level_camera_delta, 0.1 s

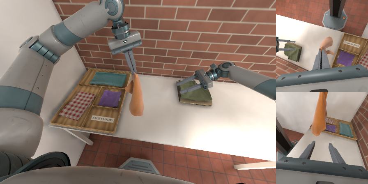R 282 494 447, -84 55 -3, -4 0 100, 61. L -22 321 406, 23 97 -8, -93 20 -30, 3. Base. Head 8 50. Camera 1577, 0 77 64, 100 0 0

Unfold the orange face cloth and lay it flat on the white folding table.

R496495506500494497495 L504500489508523504497 B500500500
